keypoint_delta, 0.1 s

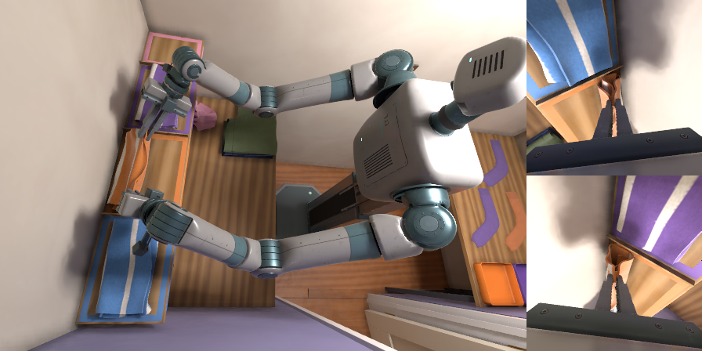R -241 736 386, -52 68 -51, 79 61 0, 10. L -245 736 195, -56 72 41, -79 -61 0, 8. Base. Camera 1202, 16 92 35, 98 -17 0

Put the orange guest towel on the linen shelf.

R511516500513510500508502500 L512516499511510500505502499 B500500500
